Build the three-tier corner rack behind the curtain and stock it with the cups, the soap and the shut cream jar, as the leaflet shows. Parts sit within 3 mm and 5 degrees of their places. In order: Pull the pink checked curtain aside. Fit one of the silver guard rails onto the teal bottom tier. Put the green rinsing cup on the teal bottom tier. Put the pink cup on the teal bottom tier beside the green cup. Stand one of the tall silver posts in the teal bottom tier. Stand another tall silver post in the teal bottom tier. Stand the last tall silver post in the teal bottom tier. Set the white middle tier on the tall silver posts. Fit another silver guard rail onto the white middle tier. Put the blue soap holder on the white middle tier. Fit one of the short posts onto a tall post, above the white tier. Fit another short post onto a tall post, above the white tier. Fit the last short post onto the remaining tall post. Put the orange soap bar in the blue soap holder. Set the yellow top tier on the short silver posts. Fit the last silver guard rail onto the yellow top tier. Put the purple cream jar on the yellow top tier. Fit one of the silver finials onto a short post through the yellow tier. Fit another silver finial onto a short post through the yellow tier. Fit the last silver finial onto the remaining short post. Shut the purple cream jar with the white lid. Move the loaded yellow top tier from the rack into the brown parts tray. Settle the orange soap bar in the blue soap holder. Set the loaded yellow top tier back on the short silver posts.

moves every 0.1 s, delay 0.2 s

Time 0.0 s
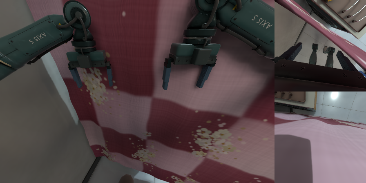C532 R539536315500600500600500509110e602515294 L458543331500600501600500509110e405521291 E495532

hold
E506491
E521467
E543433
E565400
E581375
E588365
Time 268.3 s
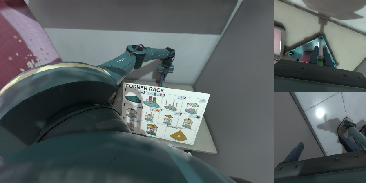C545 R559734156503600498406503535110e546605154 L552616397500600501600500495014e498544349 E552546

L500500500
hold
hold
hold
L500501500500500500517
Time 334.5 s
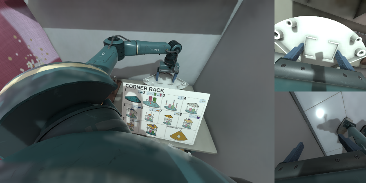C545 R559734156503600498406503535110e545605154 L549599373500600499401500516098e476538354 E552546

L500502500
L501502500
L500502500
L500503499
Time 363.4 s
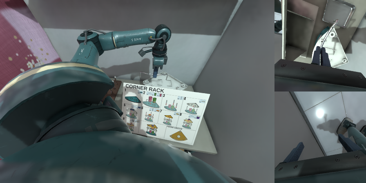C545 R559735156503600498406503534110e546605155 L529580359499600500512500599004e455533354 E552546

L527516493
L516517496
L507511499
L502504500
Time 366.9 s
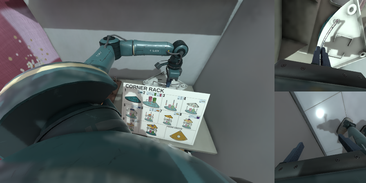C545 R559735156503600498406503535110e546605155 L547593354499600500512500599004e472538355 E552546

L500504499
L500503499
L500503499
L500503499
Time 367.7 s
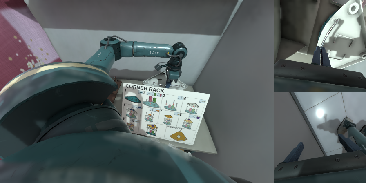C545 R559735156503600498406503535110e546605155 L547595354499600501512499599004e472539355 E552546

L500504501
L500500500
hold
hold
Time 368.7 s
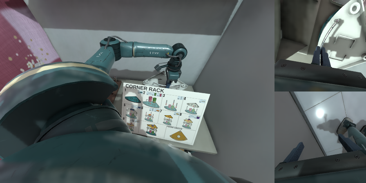C545 R559735156503600498406503535110e546605155 L547595353499600500512500599004e472539355 E552546

hold
hold
hold
hold
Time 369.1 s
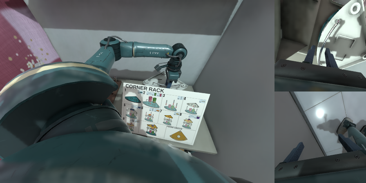C545 R559735156503600498406503535110e546605155 L547596353499600500512500599032e472539355 E552546

hold
L499490500
L498479501
L492469503
L484468507500498500538
L473475512500496500500
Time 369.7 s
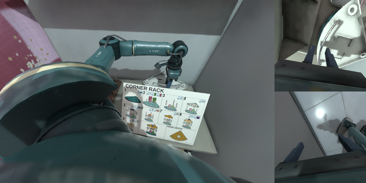C545 R559735156503600498406503535110e546605155 L547591354499600500512500599032e472537355 E552546

L463486517499495500500
L457491519499494500500
L454492519500494500500
L453493517500494500500
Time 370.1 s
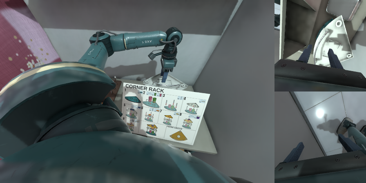C545 R559735156503600498406503535110e546605155 L536581358500600500507500600056e461534355 E552546

L452494516500493501500
L452498514500491501500
L452502512500488500500
L452506508500486500500
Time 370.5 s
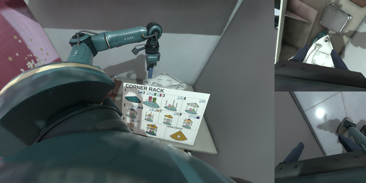C545 R559735156503600498406503535110e546605155 L517578366500600500498500600070e443534351 E552546

L451508505500485500500
L451508505500485501500
L450507505500485501500
L451506505500485500500
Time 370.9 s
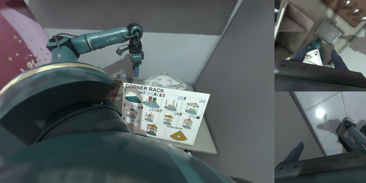C545 R559735156503600498406503535110e546605155 L496580370500600500479500598070e426535342 E552546

L452506504500485500500e471502472
L452508504499486500500e475504472
L452510504500486500500
L455514501500485501500
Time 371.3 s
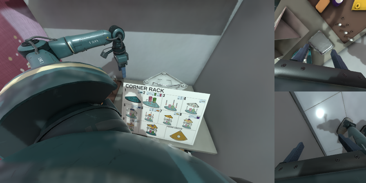C545 R559734156503600498406503535110e546605155 L475583372500600500457500590070e412534330 E552546

L460516497500484501500
L463518496500485500500
L464519495500485500500e486502476
Re502500503 L464518495500485500500e488503477
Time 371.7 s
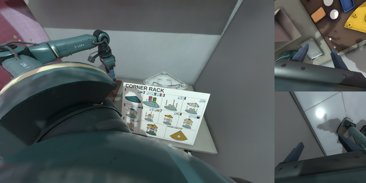C545 R559734156503600498406503535110e545605154 L456588373500600499439500579070e404534319 E552546

L464516494500485500500e489502477
L463517493500484500500e490500477
L462519493500484500500e491501478
L462519493500485501500e493501480
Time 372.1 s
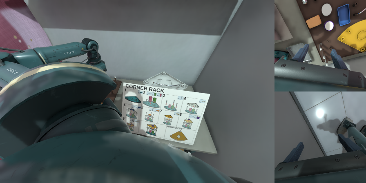C545 R559735156503600498406503534110e546605155 L441596371500600499423500564070e398535309 E552546

L463519493500485501500e494502481
L464519493500485500500
L465519493500485500500
L467521493500485500500
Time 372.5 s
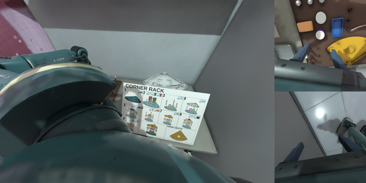C545 R559734156503600498406503535110e546605155 L425604368500600499410500544070e395535300 E552546

L469525493500487500500e498508489
L473533494500490500500e499512494
L478538495500493501500e500513499
Re500500501 L484534496501496501500
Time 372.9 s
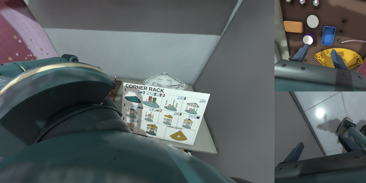C545 R559735156503600498406503535110e546605155 L411613365500600499403501524070e393537295 E552546

L490525496501497500500
L495513497
hold
hold
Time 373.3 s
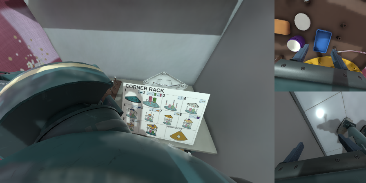C545 R559735156503600498406503535110e546605155 L403627363500600500401500516070e394542295 E552546

hold
hold
L499505499
L498511498
L498514498
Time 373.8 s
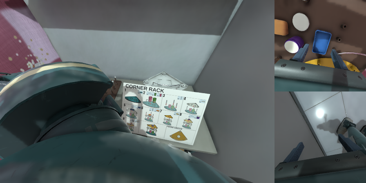C545 R559735156503600498406503535110e546606155 L403628363500600500401500516070e394542295 E552546

L498514498
L498514498e501508502
L499514498e501509501
Re501500501 L499513498
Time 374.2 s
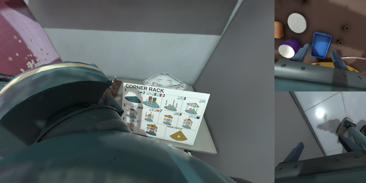C545 R559735156503600498406503534110e546605155 L402634362500600500401500516070e394544296 E552546

L499512498
L500508499
L500503500
hold
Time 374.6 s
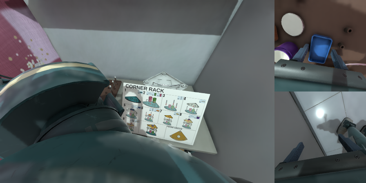C545 R559735156503600498406503535110e546605155 L402640361500600500401500516070e395546296 E552546

hold
L500500500500499500497
L500500500500499500497
L500500500500500500497
hold
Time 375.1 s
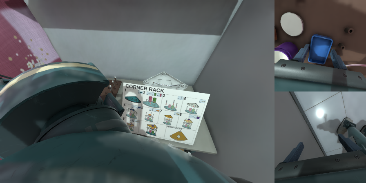C545 R559735156503600498406503535110e546605155 L402640361500600500401500515067e395547296 E552546

L500500500500500500497
hold
L500500500500500500497
hold
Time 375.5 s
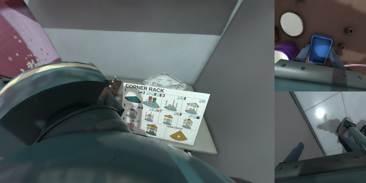C545 R559735156503600498406503535110e546605155 L402640361500600500401500516061e395547296 E552546

L500500500500500500497
hold
L500500500500500500497
hold
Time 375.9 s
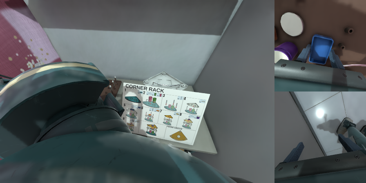C545 R559735156503600498406503535110e546605155 L402640361500600500401500516056e395547296 E552546

L500500500500500500497
L500500500500500500497
L500500500500500500497
L500500500500500500497
L500500500500500500497
L500495500499500500497
L500486500499500500497
L502474501500500500497e497490493
L504463502500500500497e496487491
L509458504500502500497e497484494
L515458505500506500497e498484497
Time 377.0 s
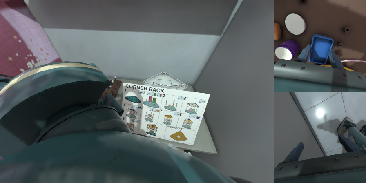C545 R559735156503600498406503535110e546605155 L402634361500600499401500516056e394544295 E552546

L521461506500508500497e500486501
L524464508499509500497e501489505
L528468509499511500497e502491509
L532472509500513500497e503493512
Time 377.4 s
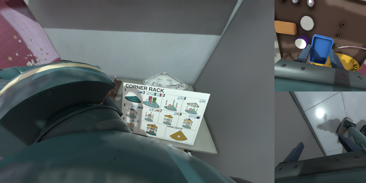C545 R559734156503600498406503535110e546605155 L408616363500600499403500522056e393537293 E552546

L536476509500514500497e504496515
L539480511500515500500e506498520
L540483512500516500500e507498523
L540482512500516500497e509499525
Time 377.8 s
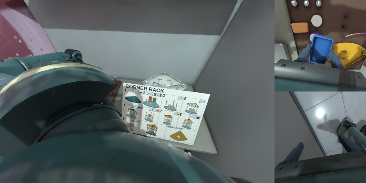C545 R559735156503600498406503535110e546606155 L421604367499600499408500539056e394535298 E552546

L540481511500516500497e510500526
L540481511500516499497e512500527
L540483511499516499497e514500528
L540484511500516500497e516501529
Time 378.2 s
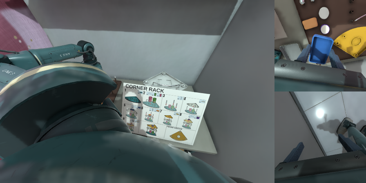C545 R559735156503600498406503534110e546606155 L438596371499600499420499560056e398534308 E552546

L541484510500516500497
L541483510500516500500
L541486508500515500500
L541492505500515500500
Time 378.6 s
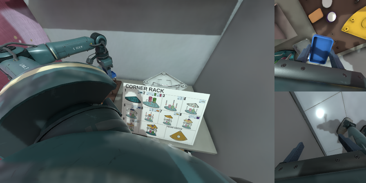C545 R559735156503600498406503534110e546606155 L455589376499600499436500577056e404535320 E552546

L542496502500514499500
L544497500500513499500
L547497499500513500500
L548498498500514500500
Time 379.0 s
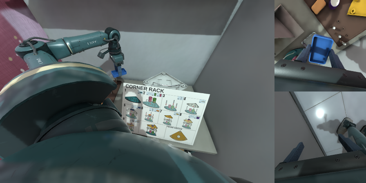C545 R559735156503600498406503535110e546606155 L473585378499600499455500589056e414534332 E552546

L548498498500514500500
L547497498500513499500
L547497497500513499500
L546498496500513500497
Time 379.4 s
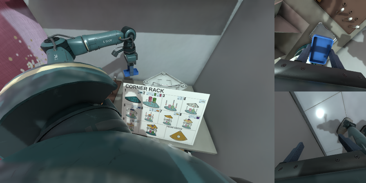C545 R559735156503600498406503535110e546606155 L493584377499600499474501596056e427535342 E552546

L546500496501514500497
L546501496501514500500e538498514
Re499500498 L546503497500512499500
L546506498500510499500
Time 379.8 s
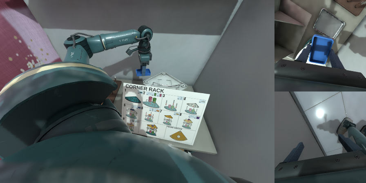C545 R559735156503600498406503535110e546606155 L513583375499600499493500600056e442536350 E552546

L545510498500508500497
L544511499500506500497
L540514500500505500497
L535520500501505499497
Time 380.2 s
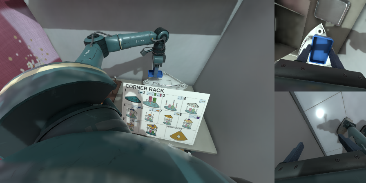C545 R559735156503600498406503534110e546605155 L532586374499600499509501600056e460536354 E552546

L525523500501504499497
L512523500
L503516501
hold
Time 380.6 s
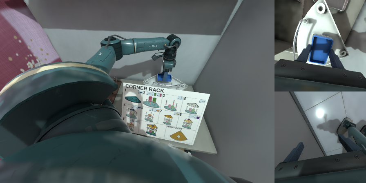C545 R559735156503600498406503535110e546606155 L547594374499600500516500599056e474539355 E552546

L500501500
hold
hold
L500501499
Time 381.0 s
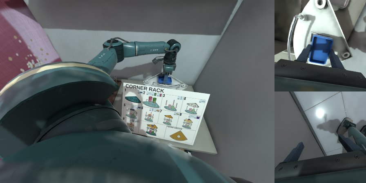C545 R559735156503600498406503535110e546606155 L547598374499600500516500599056e475541355 E552546

L500501497
L501502496
L501502496
hold
L500501499
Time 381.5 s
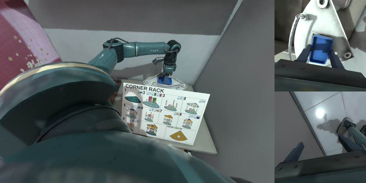C545 R559735156503600498406503535110e546606155 L548598373499600500516500599056e475541355 E552546

hold
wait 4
L500499501
hold
hold
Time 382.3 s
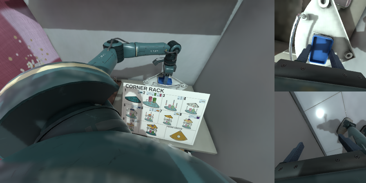C545 R559735156503600498406503535110e546606155 L548599372499600500516500599056e475541354 E552546

hold
L500501499
L500502499
L500503499
L500502499
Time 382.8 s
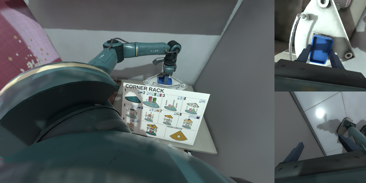C545 R559735156503600498406503535110e546606155 L548599372499600500516500599056e475541354 E552546

L500502499
L500502500
L500503500
L500503500
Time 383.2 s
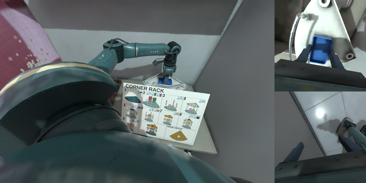C545 R559735156503600498406503535110e546606155 L548600372499600500516500599056e475541354 E552546

L500502500
L500500500
hold
hold
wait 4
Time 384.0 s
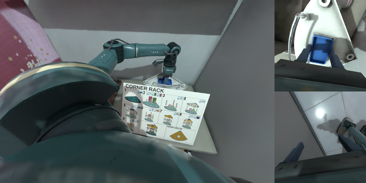C545 R559735156503600498406503535110e546606155 L548600372499600500516500599056e475542354 E552546

L499500501
L499500502
L499500502500499500497
L499501501500499500497
L499502500500500500497
hold
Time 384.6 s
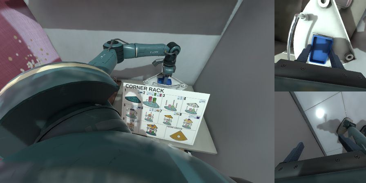C545 R559735156503600498406503535110e546606155 L548601373499600500515500599056e475542354 E552546

L500503500
L500504500
L500500500
hold
hold
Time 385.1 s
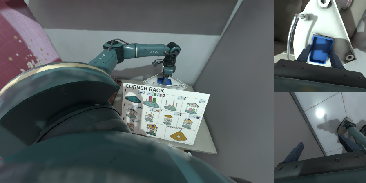C545 R559735156503600498406503535110e546606155 L547601373499600500515500599056e475542355 E552546

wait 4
L500500500500500500497
L501500500500500500497
L501500500500500500497
L500501500500500500497
L500501500500500500497
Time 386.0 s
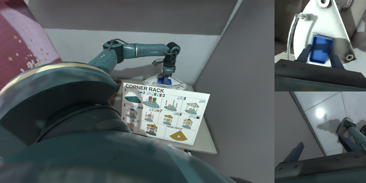C545 R559735156503600498406503535110e546606155 L548601373499600500515500599056e475542354 E552546

hold
L500502500
L500503500500500500497
L500504500
hold
L500500500
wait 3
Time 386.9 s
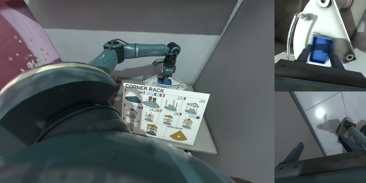C545 R559735156503600498406503535110e546606155 L548601373499600500515500599056e475542355 E552546

L500500500500500500497
hold
L500500500500500500514
hold
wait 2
